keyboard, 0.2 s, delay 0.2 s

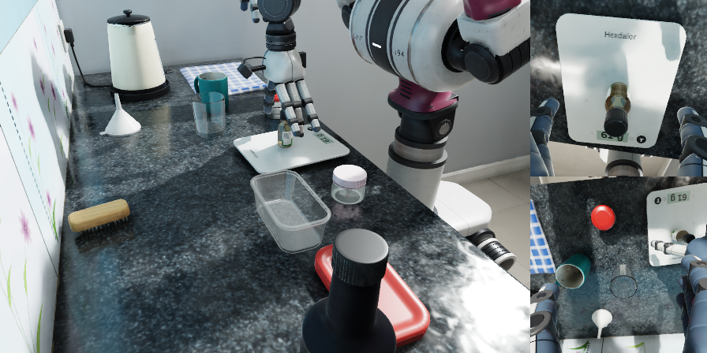R -25 150 968, 0 100 0, 35 0 -94, 126, tips 0 -75 145, 23 74 147, 0 74 147, -23 74 147. L 36 345 810, 4 100 -2, -42 4 91, 126, tips 0 76 145, 23 -102 130, 0 -73 147, -23 -99 132. Camera 1330, 0 52 85, 100 1 0

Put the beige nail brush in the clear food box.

L> a27 r17 s25 k2 q1 j4 x17 thumb 0 -10 0 middle 0 10 0
